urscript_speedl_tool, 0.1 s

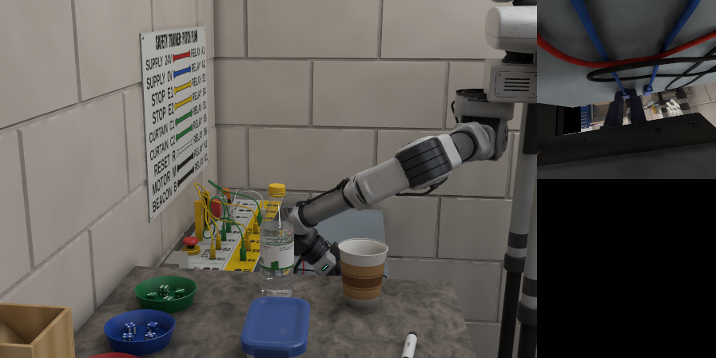R 205 625 1425, 74 67 -4, 5 0 100, 12. Base. Camera 641, 0 25 97, 100 0 0

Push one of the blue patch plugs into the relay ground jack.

speedl(in_tool([-0.015, 0.000, -0.012, 0.00, 0.00, 0.00]), a=5)
rq_move(255)
set_base([0.000, 0.000, 0.00])
